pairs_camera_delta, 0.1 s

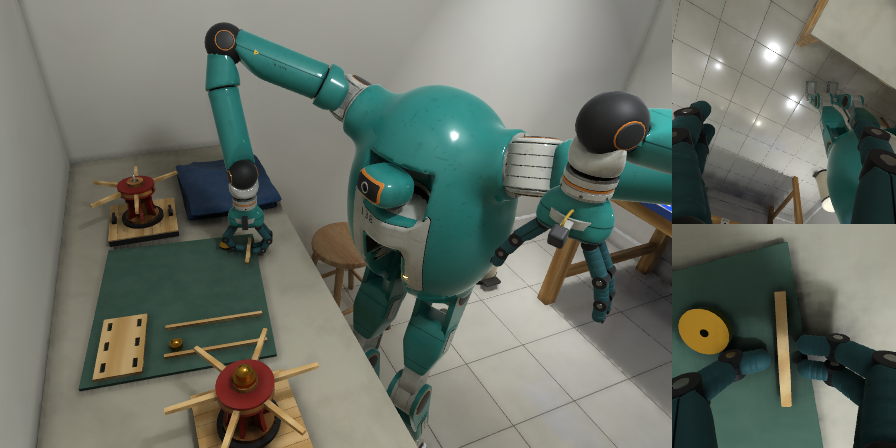R -235 73 1256, -4 82 57, 99 -2 10, 21, tips 0 -20 130, 12 19 131, -12 19 131. L 298 81 655, -4 82 57, -74 -41 54, 126, tips 0 75 145, 12 -74 147, -12 -74 147. Base. Camera 792, 4 -82 -57

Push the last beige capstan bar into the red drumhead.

R: position x=+0 y=+0 z=+0 grip=-5 thumb thumb_x=+0 thumb_y=+5 thumb_z=+0 index index_x=+0 index_y=-4 index_z=+0 middle middle_x=+0 middle_y=-4 middle_z=+0 | L: position x=+0 y=+0 z=+0
